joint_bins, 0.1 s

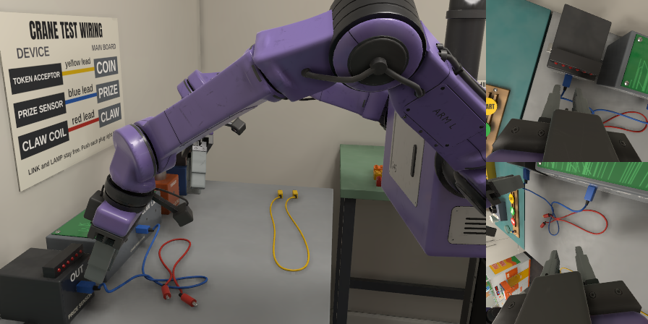R joints 105 34 79 89 -32 -73 48, 530 -9 134, -4 57 -82, 33 -77 -55, 32. L joints 137 23 22 89 -38 -43 43, 639 233 82, 40 -5 -92, -2 -100 4, 26. Torso joints 682. Base. Camera 378 843 433, 6 -96 -28, -100 -7 0

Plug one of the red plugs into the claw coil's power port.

115 126 137 122 138 132 110 86 131 122 123 129 142 125 152 70 128 128 128 128
